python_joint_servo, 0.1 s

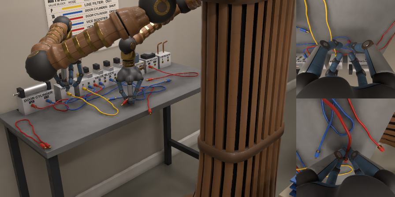R joints 19 78 -114 108 70 -72 -45, 512 48 23, 0 0 -100, -77 64 0, 0, tips 0 -3 180, 7 8 182, -3 16 175, -10 5 181. L joints 60 66 -88 109 65 -98 1, 649 306 148, 5 0 -100, -71 70 -3, 33, tips 0 26 179, 26 0 179, 0 -27 179, -27 0 179. Torso joints 384. Base. Camera -836 1109 766, 69 -60 -40, -67 -74 -4
right.servo_j([0.323, 1.358, -1.990, 1.884, 1.217, -1.252, -0.787])
right.gripper.move(0.000)
right.move_thumb(0.000, -0.003, 0.180)
right.move_index(0.007, 0.008, 0.182)
right.move_middle(-0.003, 0.016, 0.175)
right.move_ring(-0.010, 0.005, 0.181)
left.servo_j([1.048, 1.147, -1.528, 1.899, 1.139, -1.707, 0.024])
left.gripper.move(0.033)
left.move_thumb(0.000, 0.026, 0.179)
left.move_index(0.026, 0.000, 0.179)
left.move_middle(0.000, -0.027, 0.179)
left.move_ring(-0.027, 0.000, 0.179)
torso.move(0.384)
base.move(0.000, 0.000, 0.000)

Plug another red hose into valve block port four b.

right.servo_j([0.324, 1.358, -1.990, 1.884, 1.217, -1.252, -0.786])
right.move_thumb(0.000, 0.025, 0.162)
right.move_index(-0.036, 0.003, 0.151)
right.move_middle(0.000, -0.012, 0.156)
right.move_ring(0.029, 0.001, 0.150)
left.move_thumb(0.000, 0.025, 0.179)
